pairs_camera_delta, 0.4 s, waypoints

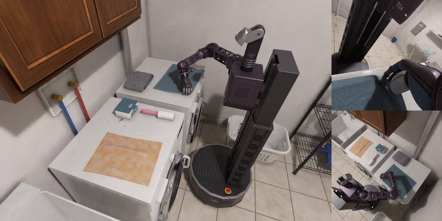R 163 -128 1345, 2 78 63, 31 59 -74, 0, tips 12 40 100, 20 50 105, 2 50 104, -11 45 102, -23 47 92. Camera 1672, 0 -74 -67

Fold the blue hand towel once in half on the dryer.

position x=-20 y=-42 z=+16 rotation rx=-1.1 ry=+8.1 rz=+7.3 thumb thumb_x=+6 thumb_y=+26 thumb_z=-18 index index_x=-3 index_y=-20 index_z=-9 middle middle_x=+2 middle_y=-11 middle_z=-4 ring ring_x=+0 ring_y=+0 ring_z=+0 little little_x=+0 little_y=+0 little_z=+0
